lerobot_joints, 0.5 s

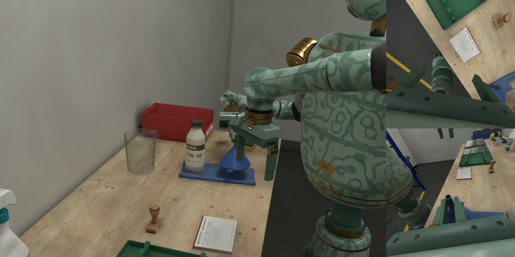R joints -34 20 47 117 145 -117 -43, 214 -346 1055, 40 82 -40, 90 -44 0, 16. L joints 110 8 -112 95 -97 83 -124, 412 -3 1141, 0 0 -100, 0 -100 0, 110. Torso joints 475. Camera 989 680 1570, -47 -81 -35, -87 49 3
{"right_j1.pos": -33.6, "right_j2.pos": 20.1, "right_j3.pos": 46.6, "right_j4.pos": 117.1, "right_j5.pos": 144.6, "right_j6.pos": -116.8, "right_j7.pos": -42.7, "right_grip.pos": 15, "left_j1.pos": 110.0, "left_j2.pos": 8.4, "left_j3.pos": -112.4, "left_j4.pos": 94.6, "left_j5.pos": -96.8, "left_j6.pos": 82.8, "left_j7.pos": -124.1, "left_grip.pos": 100, "t1.pos": 474.9}

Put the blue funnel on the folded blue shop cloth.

{"right_j1.pos": -31.4, "right_j2.pos": 18.2, "right_j3.pos": 44.4, "right_j4.pos": 107.4, "right_j5.pos": 142.7, "right_j6.pos": -121.8, "right_j7.pos": -49.9, "right_grip.pos": 0, "left_j1.pos": 110.0, "left_j2.pos": 8.4, "left_j3.pos": -112.3, "left_j4.pos": 94.6, "left_j5.pos": -96.7, "left_j6.pos": 82.9, "left_j7.pos": -124.1, "left_grip.pos": 100, "t1.pos": 474.5}
